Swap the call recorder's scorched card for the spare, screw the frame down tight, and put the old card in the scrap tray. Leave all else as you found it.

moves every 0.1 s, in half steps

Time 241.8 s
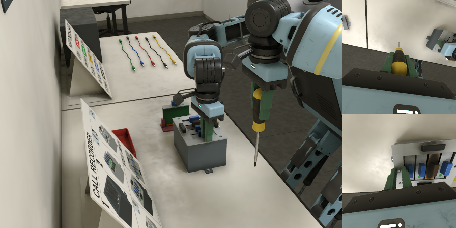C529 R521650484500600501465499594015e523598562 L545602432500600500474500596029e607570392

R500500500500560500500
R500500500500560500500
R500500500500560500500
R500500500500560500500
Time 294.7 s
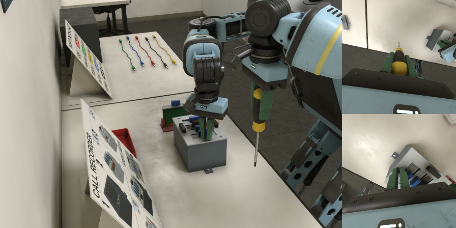C529 R521649484500600500409500541008e523593562 L545602432500600500474500596029e607570392

hold
R500500500500500500500
hold
R500498500
hold
R500496500
R500500500
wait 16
R500500500500500500507
hold
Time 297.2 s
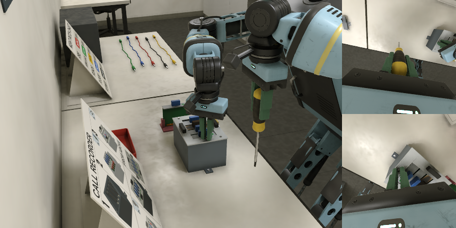C529 R521649484500600500409500541008e523593562 L545602432500600500474500596029e607570392

hold
hold
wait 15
R500500500500500500497
hold
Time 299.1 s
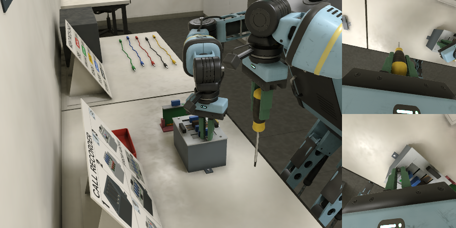C529 R521649484500600500409500541012e523593562 L545602432500600500474500596029e607570392

R500500500500500500497
hold
R500500500500500500497
hold
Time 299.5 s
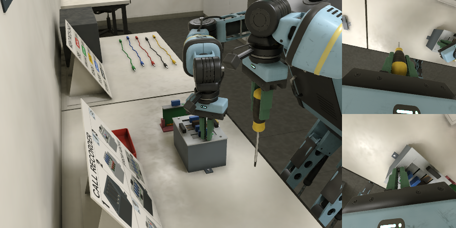C529 R521649484500600500409500541008e523593562 L545602432500600500474500596029e607570392

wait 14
R500500500500500500507
hold
hold
hold
hold
hold
hold
hold
hold
hold
hold
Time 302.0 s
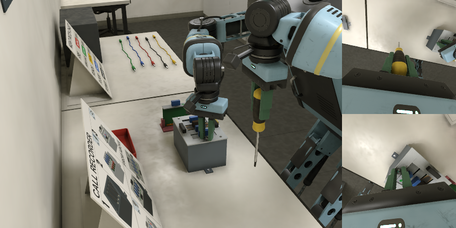C529 R521649484500600500409500541015e523593561 L545602432500600500474500596029e607570392

R500500500500512500500
R500500500500536500500
R500500500500554500500
R500500500500560500500
